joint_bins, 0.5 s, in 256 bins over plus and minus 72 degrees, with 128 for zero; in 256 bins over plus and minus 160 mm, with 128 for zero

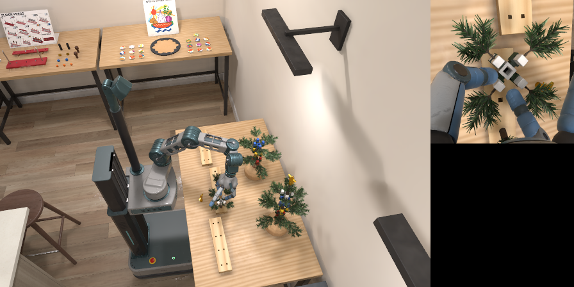R joints -73 93 41 66 63 71 145, 445 -114 131, -23 -22 -95, -70 72 0, 23, tips 0 -21 157, 123 0 139, 0 21 158, -121 0 141. Torso joints 593. Base. Camera 303 -984 1665, 7 63 -77, 99 -12 -1

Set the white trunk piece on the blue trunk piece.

91 164 124 116 123 129 135 37 128 128 128 128 128 128 128 128 128 128 128 128 128 128 128 128
